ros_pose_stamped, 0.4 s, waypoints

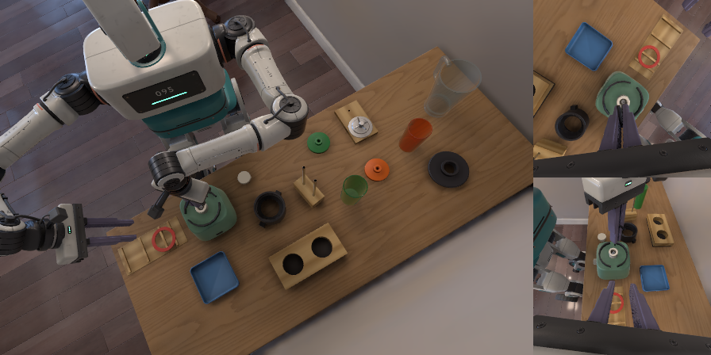R 452 -205 267, 0 54 -84, 100 0 0, 30. L 415 -33 204, 0 -9 -100, -58 -81 8, 4. Base. Camera 712 188 1067, -33 -1 -95, 30 95 -11
right_pose: {position: {x: 0.4518, y: -0.2052, z: 0.2675}, orientation: {x: -0.679, y: -0.677, z: -0.202, w: 0.199}}
right_gripper: {position: 0.0304}
left_pose: {position: {x: 0.4149, y: -0.0332, z: 0.2043}, orientation: {x: 0.951, y: -0.306, z: 0.013, w: 0.045}}
left_gripper: {position: 0.0045}
base: {forward: 0.0000, left: 0.0000, turn_left: 0.000}

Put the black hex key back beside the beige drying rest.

right_pose: {position: {x: 0.4517, y: -0.2052, z: 0.2673}, orientation: {x: -0.679, y: -0.677, z: -0.202, w: 0.199}}
left_pose: {position: {x: 0.4212, y: -0.0224, z: 0.2152}, orientation: {x: 0.993, y: 0.035, z: -0.007, w: 0.110}}
left_gripper: {position: 0.0000}
base: {forward: -0.0002, left: 0.0000, turn_left: 0.000}
